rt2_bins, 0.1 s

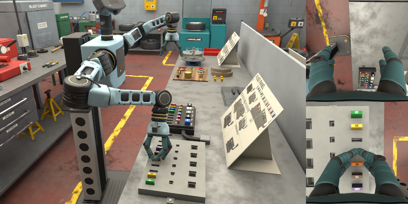R 339 -492 914, -5 -42 -91, -99 11 1, 0, tips 19 -3 131, 19 6 132, -19 25 131, -19 -25 131. L 381 309 1129, 0 0 -100, 99 -11 0, 112, tips 19 66 131, 19 -66 131, -19 -66 131, -19 66 131. Base. Camera 396 -1248 1473, -8 91 -40, 100 8 -1

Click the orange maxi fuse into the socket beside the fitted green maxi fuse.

0 128 128 127 128 128 128 255 128 128 128 128 128 128 128 128 128 128 128 128 128 128 128 128 128 128 0 128 128 128 128 128 128 128 128 128 128 128 128 128 128 128
